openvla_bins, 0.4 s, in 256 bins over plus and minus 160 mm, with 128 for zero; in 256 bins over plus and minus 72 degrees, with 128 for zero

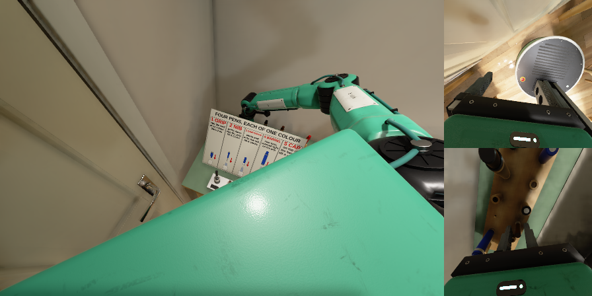R 131 -106 1015, 0 50 87, 8 87 -49, 26. L -295 588 781, 0 49 87, 90 -38 22, 110. Base. Head -26 60. Camera 1676, 0 -50 -87

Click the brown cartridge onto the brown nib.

128 129 129 128 128 128 59 128 128 128 128 128 128 255 128 128 128 128 128
